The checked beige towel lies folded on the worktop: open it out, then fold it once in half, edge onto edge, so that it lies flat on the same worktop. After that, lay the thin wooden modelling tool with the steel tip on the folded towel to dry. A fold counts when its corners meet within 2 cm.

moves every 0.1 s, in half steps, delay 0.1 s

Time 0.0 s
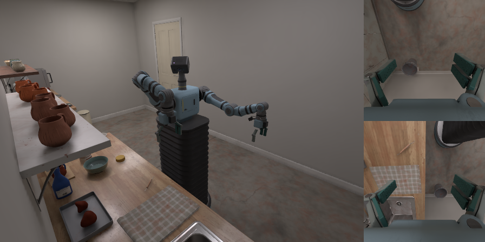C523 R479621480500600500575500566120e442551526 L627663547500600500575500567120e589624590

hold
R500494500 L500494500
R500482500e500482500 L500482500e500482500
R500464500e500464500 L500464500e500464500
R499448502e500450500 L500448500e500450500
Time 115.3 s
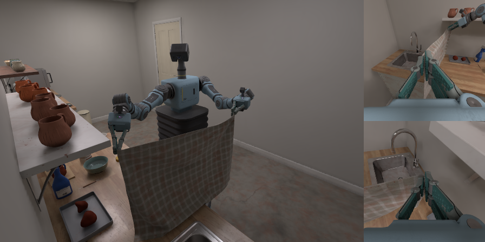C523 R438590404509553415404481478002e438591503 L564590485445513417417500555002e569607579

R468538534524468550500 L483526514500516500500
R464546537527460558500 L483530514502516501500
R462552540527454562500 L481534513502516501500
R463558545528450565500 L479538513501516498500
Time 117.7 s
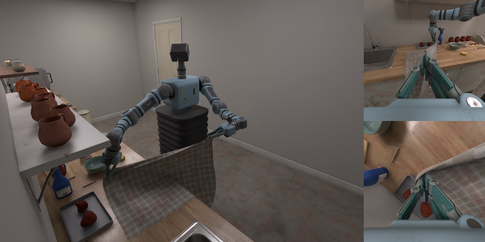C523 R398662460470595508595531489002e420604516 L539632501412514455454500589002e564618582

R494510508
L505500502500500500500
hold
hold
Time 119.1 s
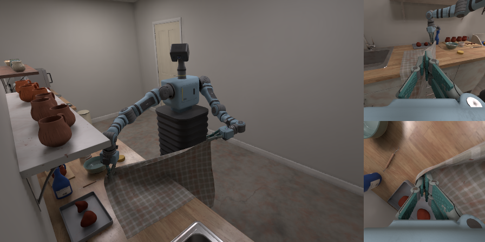C523 R398664465484598511598517489002e417602518 L537639507410509457457500590002e563622584

R502498516500510476500 L492530527498506505500
R501498518499510478500 L490530526498506505500
R501498518500510476500 L490530526498506505500
R501498518500508476500 L490530526498506505500
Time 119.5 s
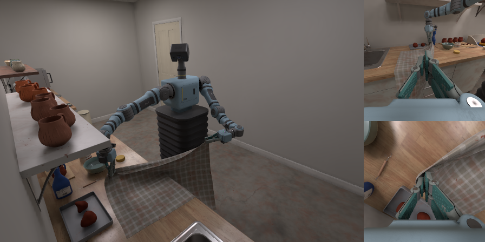C523 R398664468501599511598501483002e414598519 L535646512408505460460500592002e563626587

R502500516501508478500 L493528525498504505500
R501500513501506483500 L494524519498504504500
R502500510501506487500 L496516514
R502500505 L497508507500502500500
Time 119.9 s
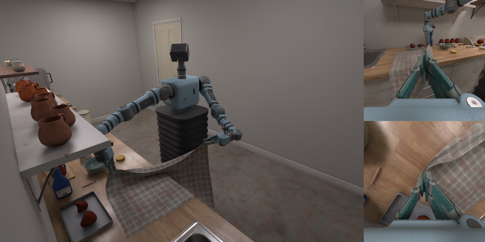C523 R398663471516598510597487478002e414597519 L533651516407501463463500593002e563628588

hold
hold
hold
hold
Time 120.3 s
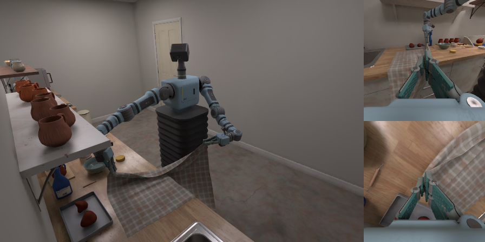C523 R398664471517598511596486477002e414598518 L533652517407501463463500593002e563628589

hold
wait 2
L501500503
hold
hold
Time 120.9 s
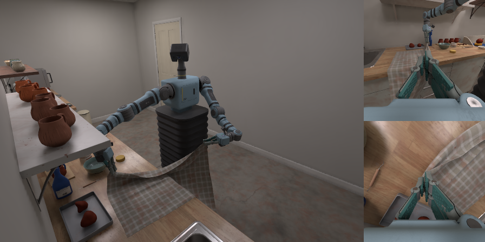C523 R398664471517598511596486477002e414598518 L533652517407501463463500593002e563628589

hold
R499500502500498500500
R496508505499492502500 L498502504500502500500
R490518509499486502500 L498504505
R480530515500476504500 L493508510500504500500
R474538519501468507500 L492510514500506500500
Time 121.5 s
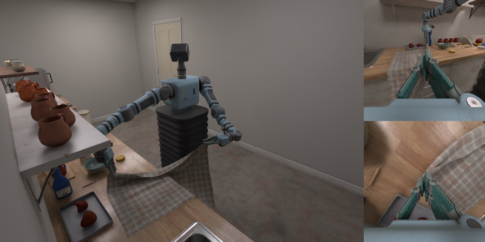C523 R397665472516598511597487482002e414599519 L533652517407501463463500593002e563628589

R470546524500460511500 L491512516500506500500
R471546526500458511500 L492512514501506498500
R472544529500460509500 L491512516501508498500
R473542532502464505500 L491512516499508497500
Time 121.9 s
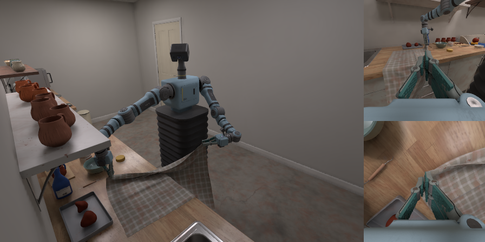C523 R392674477507599515599492507002e414602520 L531655520406501467467500594002e563629589

R475540533504468502500 L493514516501506498500
R479536532504470502500 L494512515501506498500
R485530528504472502500 L492510512
R487520525504476502500 L494506508501504498500
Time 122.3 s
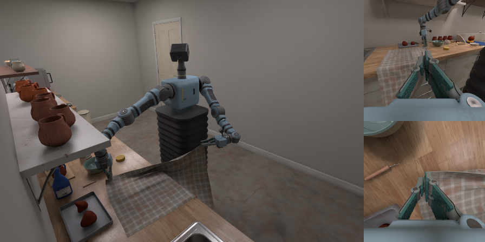C523 R387683483501598517595494530002e412606523 L529658523404502471471500596002e563627588

R488514521503482499500 L497504507
R491510516501486498500 L498504505
R492508512503488499500 L498504505498502499500
R496504509503490499500
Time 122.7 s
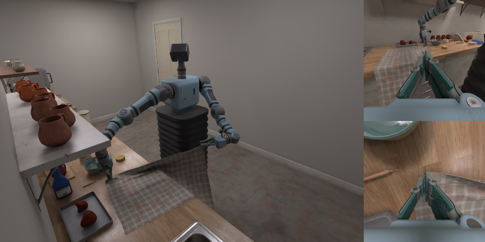C523 R384686487499598519590493543002e410607526 L529659524404503473473500596002e563628588

R499502506503494499500
hold
R499502502500498500500
hold
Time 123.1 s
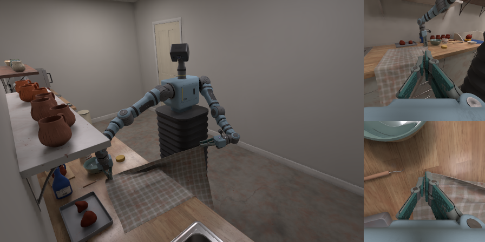C523 R384687489499598521588491547002e411607526 L528659525404503473473501596002e563628588

R500500500
hold
hold
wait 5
R503500503499502502500
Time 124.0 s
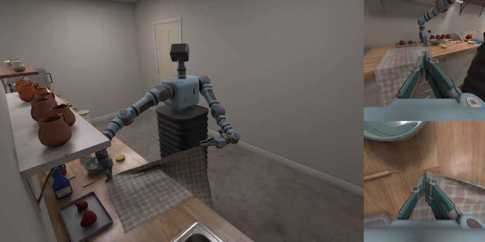C523 R384687489498598520588491548002e411607526 L528659525404503473473501596002e563628588

R508500506
R514498508498502504500
R517500512501504503500
R517500512501504503500
